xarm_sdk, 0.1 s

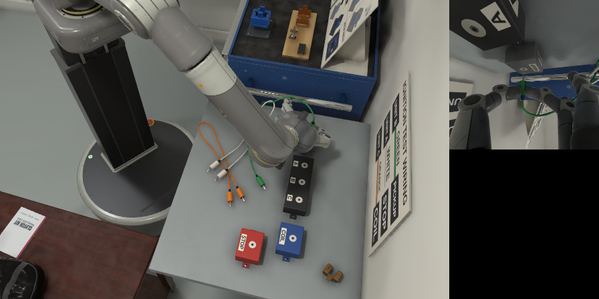R 633 343 79, -20 78 -59, -97 -24 1, 6, tips 0 -18 159, 30 93 176, 0 12 162, -30 93 177. Base. Camera 1028 -248 976, -45 32 -83, 61 79 -2
arm.set_servo_cartesian([633.1, 342.7, 79.4, 178.6, 53.6, -77.0])
arm.set_gripper_position(34)
arm.move_thumb(0.0, -17.6, 159.2)
arm.move_index(30.3, 93.1, 176.3)
arm.move_middle(0.0, 11.9, 162.1)
arm.move_ring(-30.3, 93.4, 176.8)
base.move(0.0, 0.0, 0.0)

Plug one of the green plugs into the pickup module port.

arm.set_servo_cartesian([632.9, 342.4, 70.9, 178.6, 53.5, -77.1])
arm.set_gripper_position(0)
arm.move_thumb(0.0, -7.0, 153.0)
arm.move_index(30.3, 93.2, 176.2)
arm.move_middle(0.0, -4.5, 152.4)
base.move(0.2, 0.0, 0.0)
